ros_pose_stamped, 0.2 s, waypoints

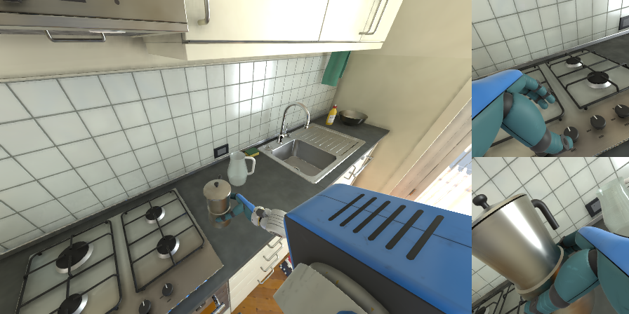R 449 -232 203, 50 84 -21, 86 -51 0, 73, tips 15 0 125, 21 87 125, 4 89 126. L 367 191 152, 8 -50 -86, -100 0 -9, 60, tips 15 -9 125, 21 -84 126, 4 -84 125. Base. Head -38 36. Camera 120 -57 710, 64 -50 -59, -62 -79 0
right_pose: {position: {x: 0.4487, y: -0.2320, z: 0.2032}, orientation: {x: -0.674, y: -0.388, z: -0.546, w: 0.311}}
right_gripper: {position: 0.0731}
right_thumb: {thumb_x: 0.0146, thumb_y: -0.0001, thumb_z: 0.1251}
right_index: {index_x: 0.0208, index_y: 0.0874, index_z: 0.1254}
right_middle: {middle_x: 0.0041, middle_y: 0.0886, middle_z: 0.1256}
left_pose: {position: {x: 0.3674, y: 0.1909, z: 0.1521}, orientation: {x: 0.673, y: -0.691, z: 0.213, w: 0.153}}
left_gripper: {position: 0.0599}
left_thumb: {thumb_x: 0.0149, thumb_y: -0.0090, thumb_z: 0.1247}
left_index: {index_x: 0.0213, index_y: -0.0836, index_z: 0.1257}
left_middle: {middle_x: 0.0039, middle_y: -0.0843, middle_z: 0.1254}
base: {forward: 0.0000, left: 0.0000, turn_left: 0.000}
head: {pan: -0.664, tilt: 0.628}

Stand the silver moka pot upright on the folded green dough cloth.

right_pose: {position: {x: 0.4491, y: -0.2348, z: 0.2032}, orientation: {x: -0.675, y: -0.387, z: -0.546, w: 0.312}}
right_gripper: {position: 0.0582}
right_thumb: {thumb_x: 0.0170, thumb_y: 0.0340, thumb_z: 0.1241}
right_index: {index_x: 0.0215, index_y: 0.0606, index_z: 0.1223}
right_middle: {middle_x: 0.0035, middle_y: 0.0723, middle_z: 0.1233}
left_pose: {position: {x: 0.3676, y: 0.1884, z: 0.1516}, orientation: {x: 0.675, y: -0.690, z: 0.210, w: 0.155}}
left_gripper: {position: 0.0604}
left_thumb: {thumb_x: 0.0149, thumb_y: -0.0088, thumb_z: 0.1247}
left_index: {index_x: 0.0212, index_y: -0.0838, index_z: 0.1257}
left_middle: {middle_x: 0.0039, middle_y: -0.0848, middle_z: 0.1255}
base: {forward: 0.0024, left: 0.0526, turn_left: 0.003}
